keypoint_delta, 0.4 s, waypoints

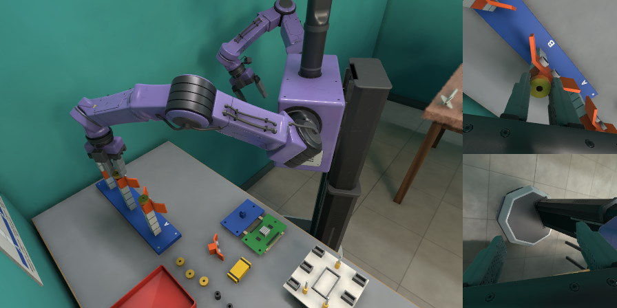R 65 566 1037, 48 87 -10, 80 -48 -35, 94. L -390 568 614, 1 100 1, 99 -1 -12, 27. Base. Camera 758, -4 64 77, 100 6 0

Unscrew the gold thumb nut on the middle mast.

R499501501502499497501498498 L499500500497501469499500530 B500500500
